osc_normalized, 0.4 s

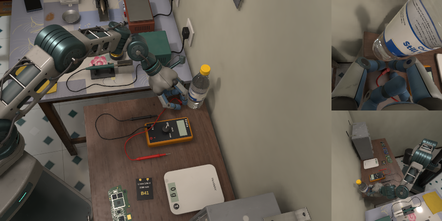R 364 653 17, 70 7 -72, 9 -100 0, 20, tips 0 -17 158, 18 0 158, 0 22 157, 23 0 98. Camera 544 138 923, -20 44 -88, 84 54 8

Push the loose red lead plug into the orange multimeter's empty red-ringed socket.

[0.008, -0.005, 0.044, 0.000, 0.000, 0.000, 0.71, 0.000, 0.002, -0.005, 0.000, 0.000, 0.000, 0.000, 0.000, 0.000, 0.000, 0.000, 0.000]
